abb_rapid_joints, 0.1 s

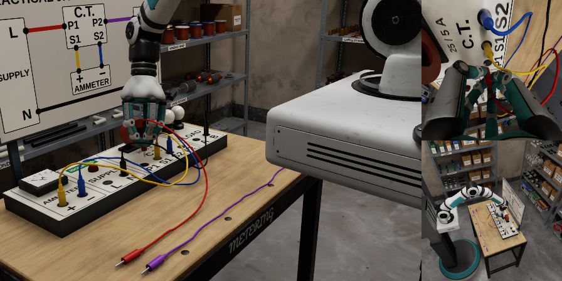R joints 2 50 88 21 59 -143, 600 60 900, -23 31 -92, -57 73 38, 14, tips 0 -28 145, 9 -5 147, 7 7 145, -5 6 146, -8 -5 148. Torso joints 739. Base. Camera -137 677 1267, 61 -71 -36, -76 -65 -1
MoveAbsJ [1.7,49.6,87.7,20.5,58.8,-142.9], vmax, fine, tool0;
g_MoveTo 14.0;
Set_thumb [0.0,-27.9,145.1];
Set_index [9.1,-4.6,147.2];
Set_middle [6.6,6.9,145.4];
Set_ring [-4.7,5.9,146.2];
Set_little [-8.4,-4.9,147.9];
Set_torso [738.5];
Set_base [0.0,0.0,0.0];

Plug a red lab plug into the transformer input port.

MoveAbsJ [1.1,49.1,90.0,20.6,56.4,-142.9], vmax, fine, tool0;
g_MoveTo 0.0;
Set_thumb [0.0,-26.7,145.0];
Set_index [0.6,-0.1,142.4];
Set_middle [1.8,2.8,142.6];
Set_ring [0.8,-1.2,141.7];
Set_little [2.7,1.1,141.9];
